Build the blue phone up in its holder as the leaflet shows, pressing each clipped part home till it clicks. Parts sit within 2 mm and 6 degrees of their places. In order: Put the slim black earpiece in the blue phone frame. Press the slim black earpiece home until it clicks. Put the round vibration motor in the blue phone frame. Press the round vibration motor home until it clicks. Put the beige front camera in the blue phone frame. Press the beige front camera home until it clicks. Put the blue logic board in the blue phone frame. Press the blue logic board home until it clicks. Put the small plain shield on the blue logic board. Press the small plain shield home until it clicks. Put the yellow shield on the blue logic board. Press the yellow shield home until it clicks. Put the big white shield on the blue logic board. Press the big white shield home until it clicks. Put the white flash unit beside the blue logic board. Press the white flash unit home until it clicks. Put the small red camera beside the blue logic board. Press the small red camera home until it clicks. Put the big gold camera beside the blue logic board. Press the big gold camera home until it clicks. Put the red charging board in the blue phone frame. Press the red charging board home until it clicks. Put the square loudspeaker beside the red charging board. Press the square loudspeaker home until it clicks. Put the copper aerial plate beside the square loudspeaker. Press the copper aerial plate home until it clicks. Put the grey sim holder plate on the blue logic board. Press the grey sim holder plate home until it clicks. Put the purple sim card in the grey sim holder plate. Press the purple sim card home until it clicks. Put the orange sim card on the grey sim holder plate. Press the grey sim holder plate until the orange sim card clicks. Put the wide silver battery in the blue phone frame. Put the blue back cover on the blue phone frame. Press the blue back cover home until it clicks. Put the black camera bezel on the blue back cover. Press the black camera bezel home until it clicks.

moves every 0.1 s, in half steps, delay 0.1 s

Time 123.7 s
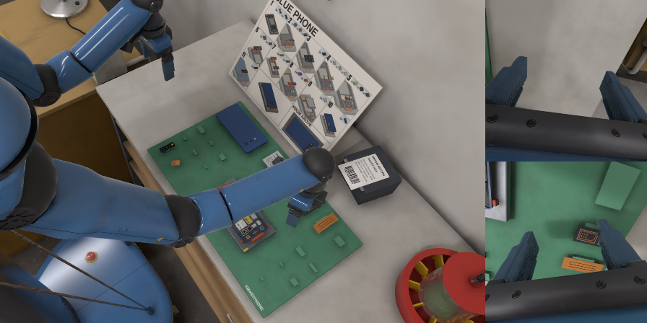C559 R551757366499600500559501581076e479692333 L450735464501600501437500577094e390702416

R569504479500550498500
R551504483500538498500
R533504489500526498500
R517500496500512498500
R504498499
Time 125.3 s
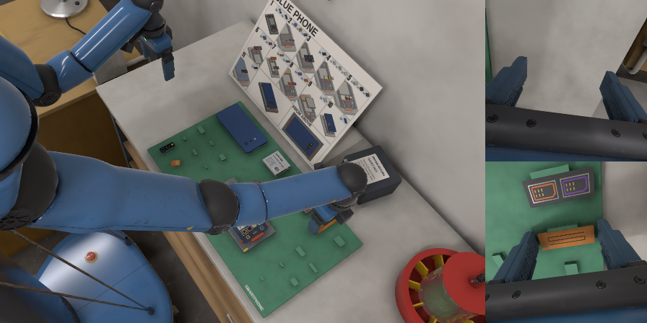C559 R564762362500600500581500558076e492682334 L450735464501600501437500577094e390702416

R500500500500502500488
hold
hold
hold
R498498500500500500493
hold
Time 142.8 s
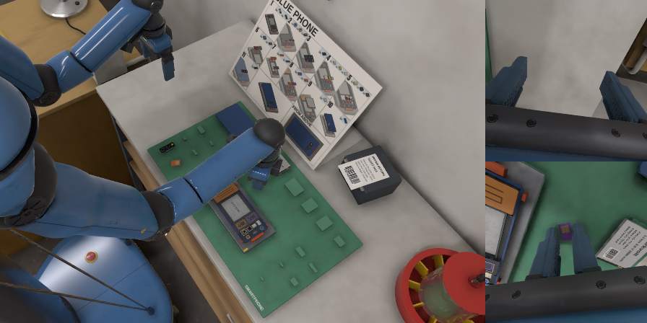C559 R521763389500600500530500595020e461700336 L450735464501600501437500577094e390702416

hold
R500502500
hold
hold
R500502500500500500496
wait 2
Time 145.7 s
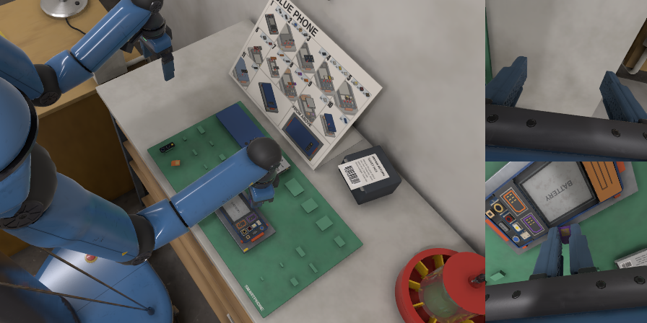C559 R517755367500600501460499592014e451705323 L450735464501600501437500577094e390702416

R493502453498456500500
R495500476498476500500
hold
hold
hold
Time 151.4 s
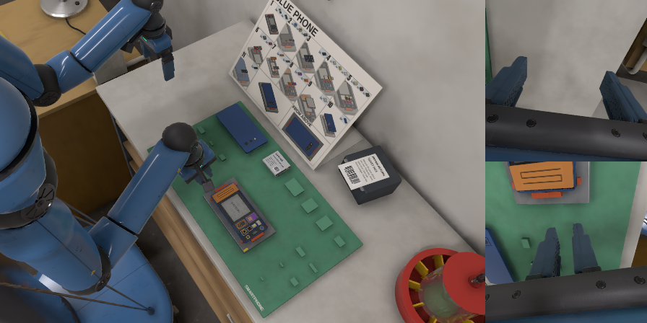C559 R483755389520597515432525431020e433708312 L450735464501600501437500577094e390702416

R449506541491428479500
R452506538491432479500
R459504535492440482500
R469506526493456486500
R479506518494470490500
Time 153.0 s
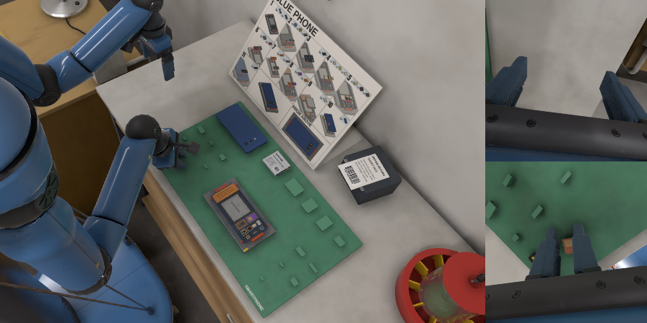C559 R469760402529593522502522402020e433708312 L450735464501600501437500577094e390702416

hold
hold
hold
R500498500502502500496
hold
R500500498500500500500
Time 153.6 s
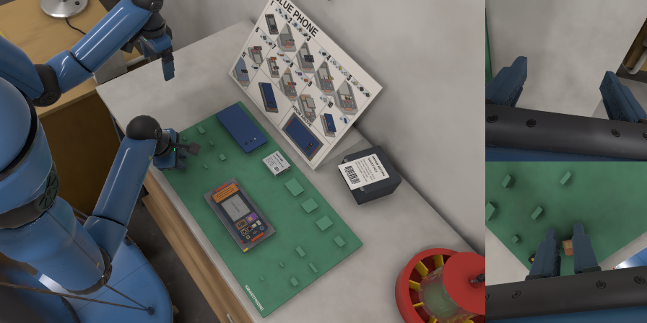C559 R469761402529593522501523403018e433708312 L450735464501600501437500577094e390702416

hold
R500500500
hold
hold
R500500500500500500496
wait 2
R500498500500500500506
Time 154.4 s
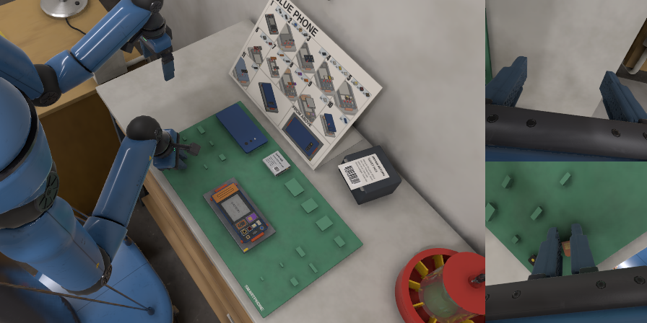C559 R469761402529593522501522403016e433708312 L450735464501600501437500577094e390702416

hold
R500500500500500500506
hold
hold
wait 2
R498490500
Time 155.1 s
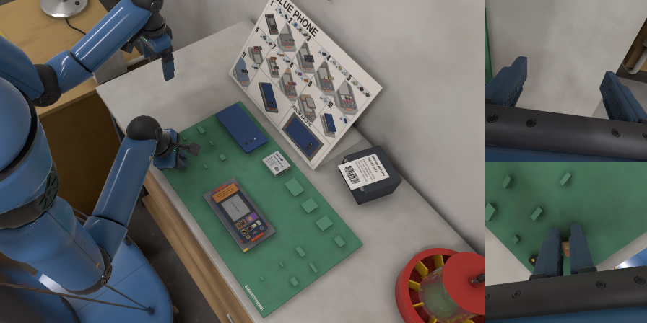C559 R469761402529593522501522403014e433708312 L450735464501600501437500577094e390702416

R500482498500502500500
R506486491501510502500
R512492482504522507500
R521496472507540514500
R530494462510554519500
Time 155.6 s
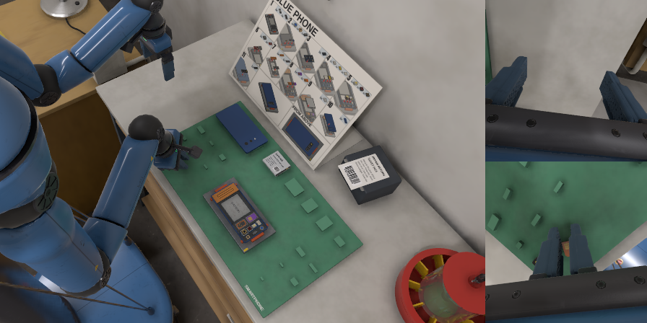C559 R472758398527594520482525405014e432708311 L450735464501600501437500577094e390702416

R535492455512564519500
R539492450511572521500
R539494448509574523500
R539494450508574520500
R541494450506576518500
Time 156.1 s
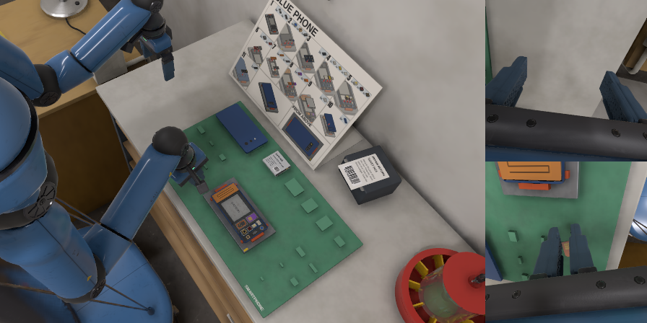C559 R483756385519597514422524441014e431708308 L450735464501600501437500577094e390702416

R541496448506576518500
R539498448504576517500
R539498450502576517500
R541498450500576516500
R539500448501576515500
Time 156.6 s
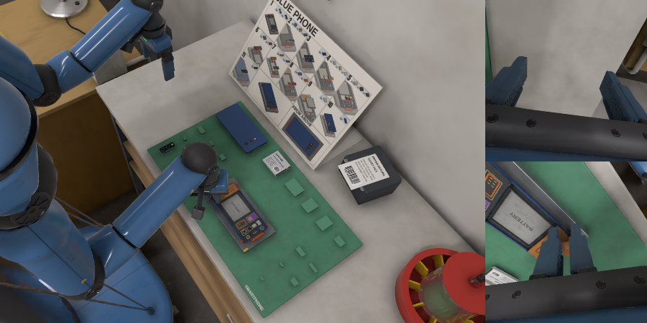C559 R494755370510599508401509511014e432708310 L450735464501600501437500577094e390702416

R539500448499576512500
R539498450497576512500
R536498453495570511500
R533500458494562509500
R524502469495546505500
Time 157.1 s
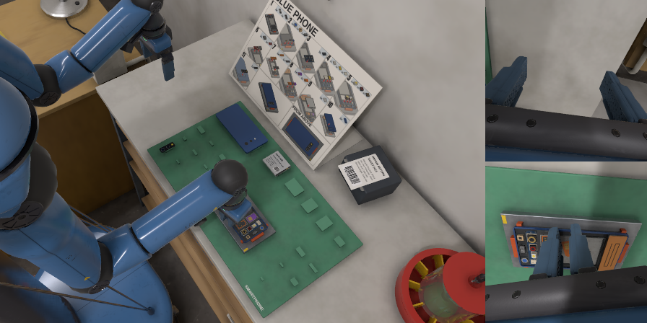C559 R504755357502600501431500572014e436708314 L450735464501600501437500577094e390702416

R515502479497530503500
R509502490500516502500
hold
hold
hold
R498504500
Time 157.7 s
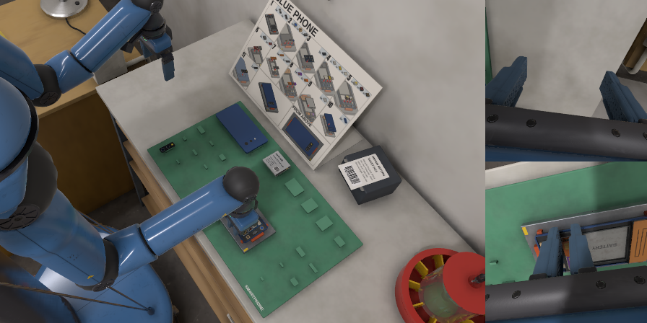C559 R506756354500600500442500582014e438708314 L450735464501600501437500577094e390702416

R496506499
R498504500
hold
R500500500
hold
R498500500500500500515
R498500500500500500504
hold
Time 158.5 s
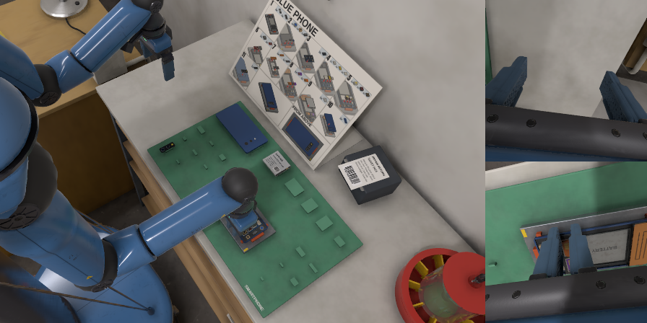C559 R506757354500600500442500581014e437708314 L450735464501600501437500577094e390702416

R500500500
hold
hold
hold
R500496500
R500494500
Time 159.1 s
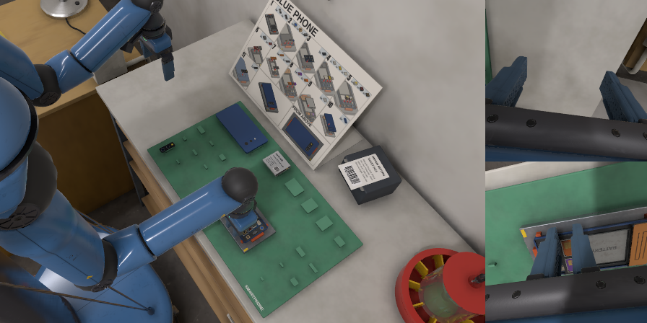C559 R506757354500600500442500581018e437708314 L450735464501600501437500577094e390702416

hold
hold
hold
R500500500500500500482
hold
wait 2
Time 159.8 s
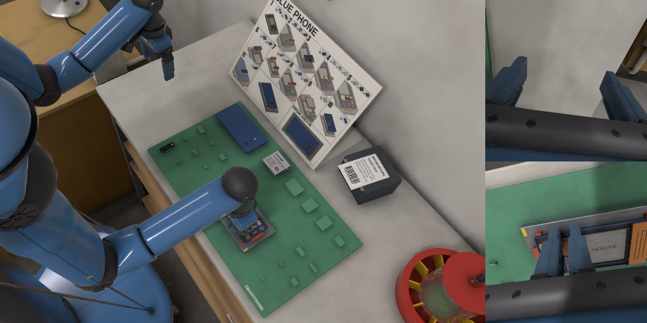C559 R506756354500600500442500581000e437708314 L450735464501600501437500577094e390702416

hold
hold
R509498506
R523498516
R524502518
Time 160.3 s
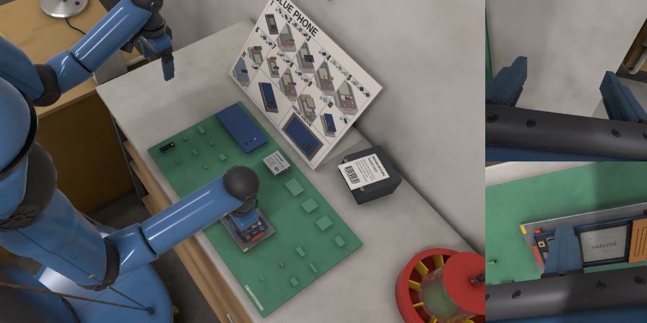C559 R507756355500600500442500581000e438708314 L450735464501600501437500577094e390702416

R514506510
R503508503
R500510500
R498510500
hold
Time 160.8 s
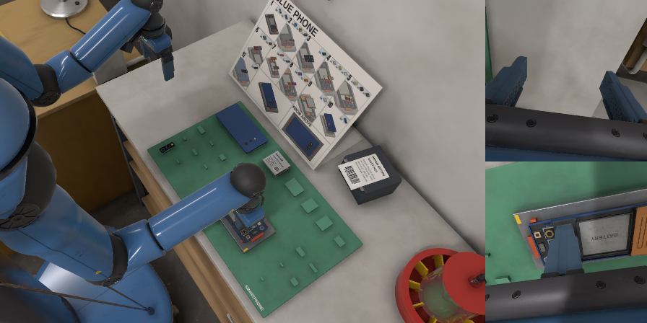C559 R510757357500600500442500581000e442707316 L450735464501600501437500578094e390702416

hold
R498498500500500502540
R500488502500498502540
R510486519500482500540
R518492537500464500540
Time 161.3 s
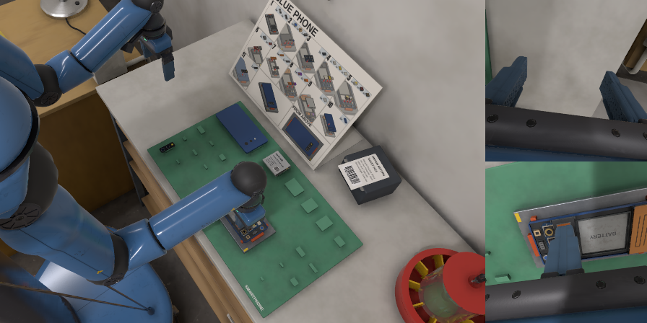C559 R511756358500600500437500578000e443707318 L450735464501600501437500577094e390702416

R529498558500444500540
R539500577500426500540
R544500584500420500539
R543500586500420500500
R543500586500420500500
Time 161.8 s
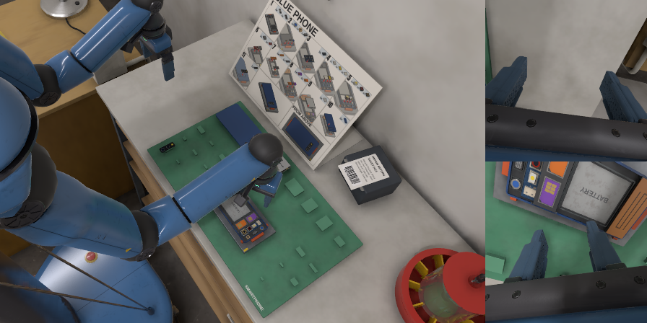C559 R520756376500600499404500529058e455704327 L450735464501600501437500577094e390702416

R542502584502420499500
R542504582502420499500
R540504582502422500500
R533504568502436500500
R524504547500454498500
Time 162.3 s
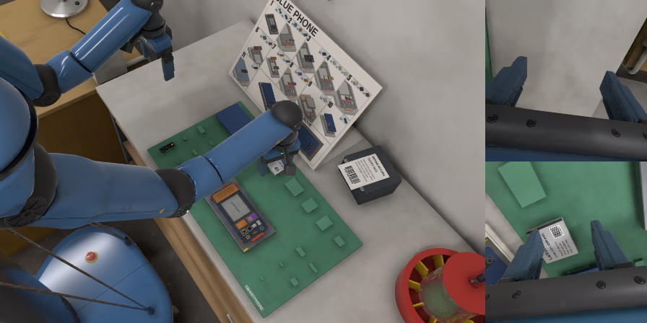C559 R532757400499600500411499455061e471692345 L450735464501600501437500577094e390702416

R511502521500476498500
R503498505
hold
hold
hold
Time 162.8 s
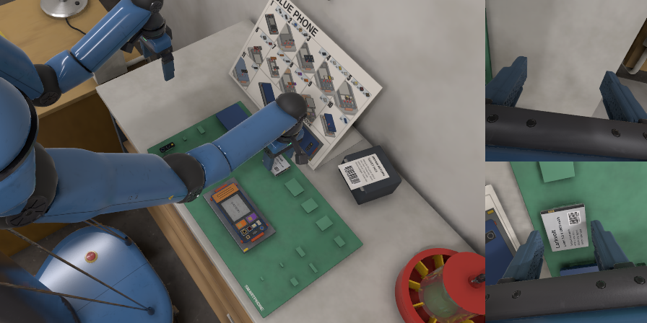C559 R534757404500600500419500442061e476687351 L450735464501600501437500577094e390702416

hold
R500510502
R498518500
R498516500
R500510500
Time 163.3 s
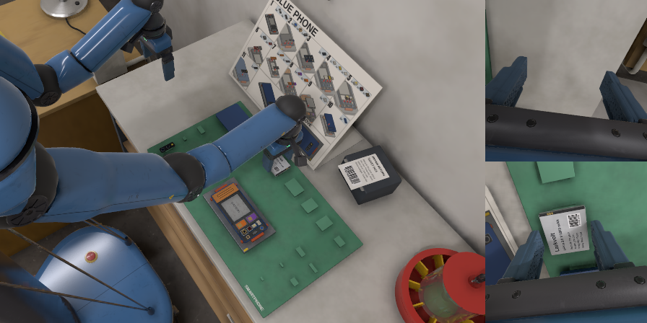C559 R534760404500600500419500442061e476686351 L450735464501600501437500577094e390702416

R500504500
hold
hold
R498500500500500500484
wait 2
R500498500
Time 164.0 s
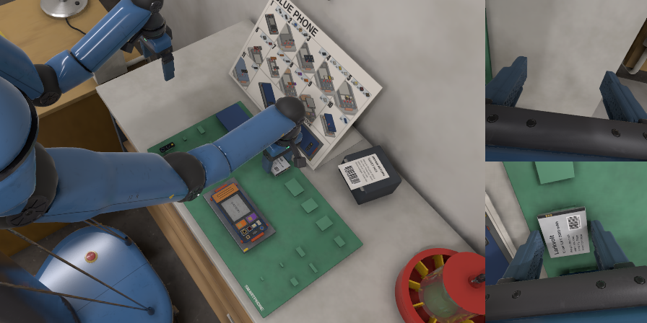C559 R534761404500600500419500442053e476686351 L450735464501600501437500577094e390702416

hold
hold
R500494500
R500488500500500500490
R492484490
R480482473
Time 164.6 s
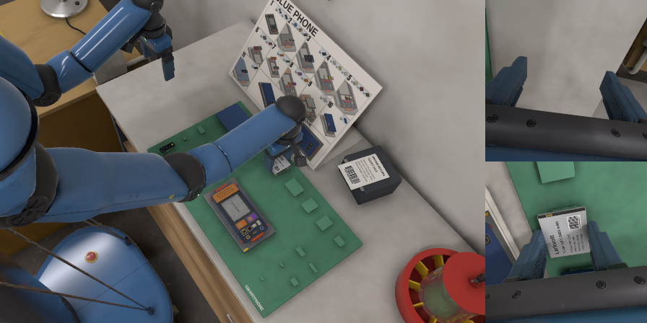C559 R534760404500600500419500442053e476686351 L450735464501600501437500577094e390702416

R464482452
R448480434
R438484422
R437494417
R437500419
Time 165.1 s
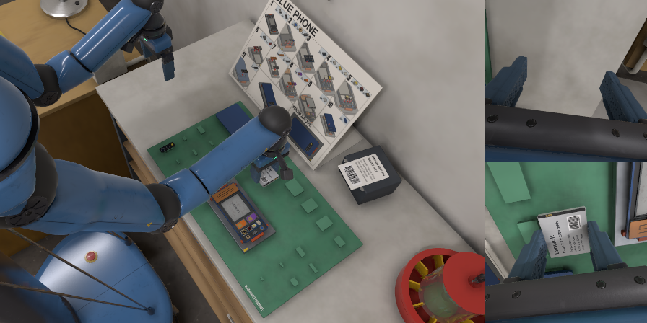C559 R523755390501600500419501442053e463699337 L450735464501600501437500577094e390702416

R437502421
R445502429
R458500445
R473504465
R491510486
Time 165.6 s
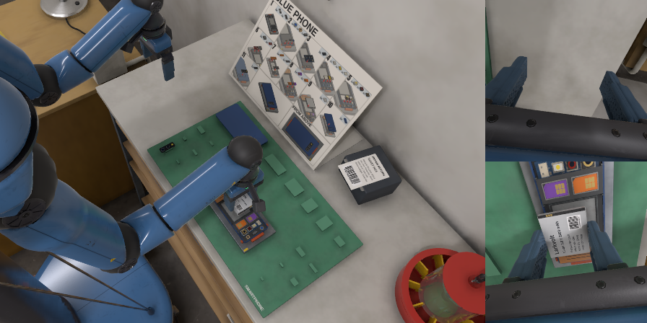C559 R507754370500600500419500442053e445707321 L450735464501600501437500577094e390702416

R499510498
hold
hold
hold
hold
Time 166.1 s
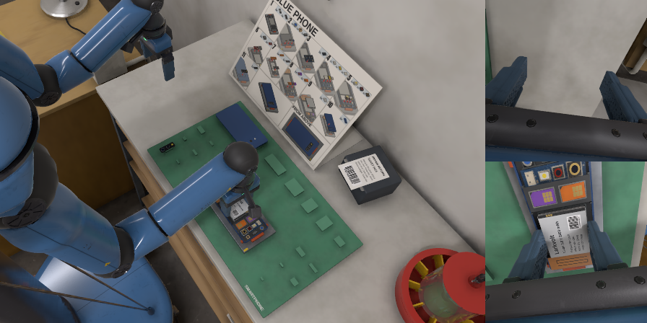C559 R506756369500600500419500442053e444707320 L450736465501600501437500577094e390702416

hold
R500504500
R500508500
R500508500
R500506500
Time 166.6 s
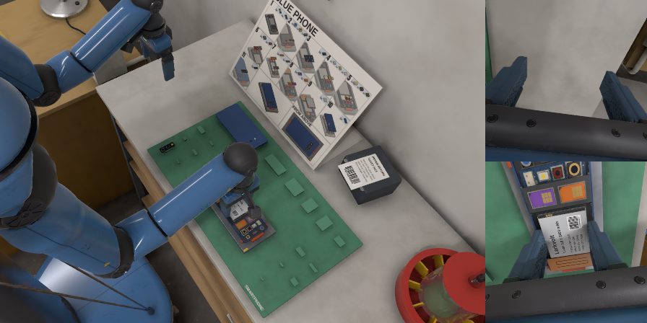C559 R506757369500600500419500442053e444707320 L450735464501600501437500577094e390702416

hold
hold
R500500500500500500514
R500500500500500500505
hold
hold
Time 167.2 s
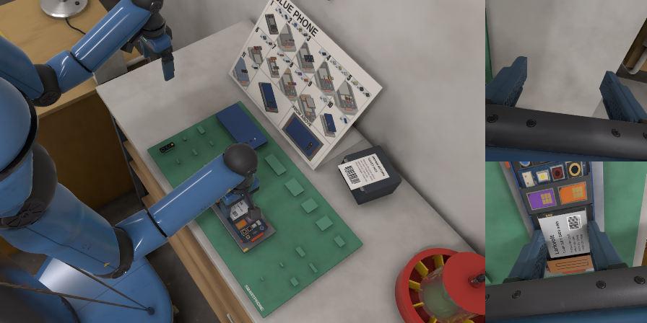C559 R506758369500600500419500442053e443707320 L450735464501600501437500577094e390702416

hold
hold
R500498500
R500494500
R500490500
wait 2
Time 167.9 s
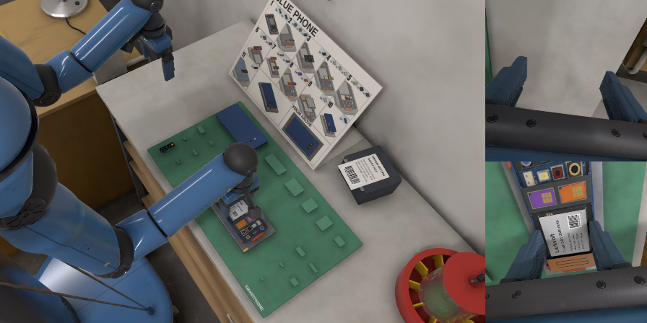C559 R506757369500600500419500442058e444707320 L450735464501600501437500577094e390702416

hold
R500494500500500500526
R500488502
R501492513
R501498529
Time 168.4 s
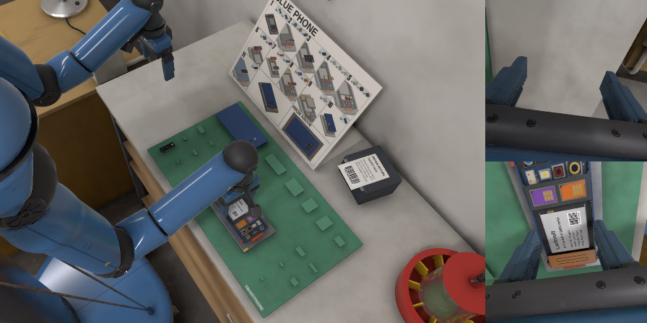C559 R506755369500600500419500442075e444707320 L450735464501600501437500577094e390702416

R503500550
R503500566
R504500577
R504498585
R505498590
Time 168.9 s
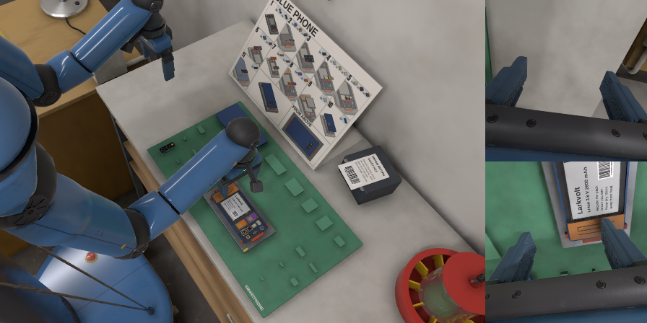C559 R507755386500600499419500442084e450705328 L450735464501600501437500577094e390702416

R505500590
R506502588
R504502587
R503502589
R506502588
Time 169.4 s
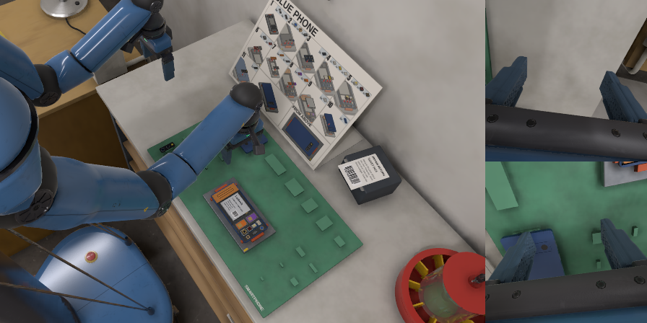C559 R509756411500600499419500442084e460697346 L450735464501600501437500577094e390702416

R505500581
R504500571
R502502554
R502500535
R502498517
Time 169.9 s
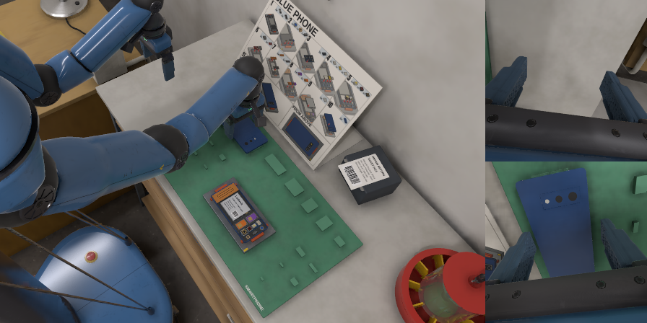C559 R510757431500600499419500442084e468681366 L450736465501600501437500577094e390702416

R501498504
hold
hold
hold
R500512498
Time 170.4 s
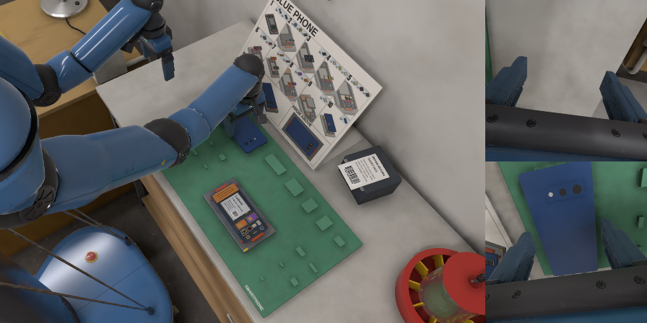C559 R510757432500600500419500442084e468680366 L450735464501600501437500577094e390702416

R500522498
R500520498
R500512500
R500506500
hold
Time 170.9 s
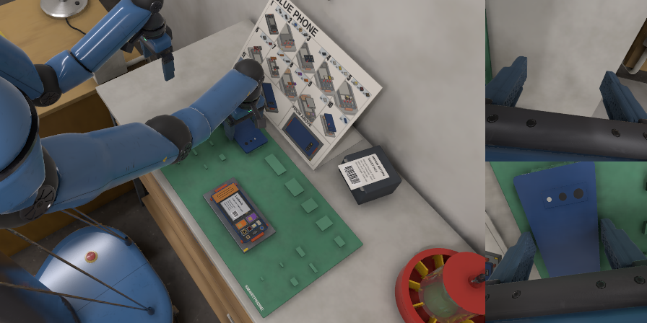C559 R511761431500600500419500442084e469679367 L450735464501600501437500577094e390702416

hold
R500500500500500500484
hold
hold
hold
R500498500
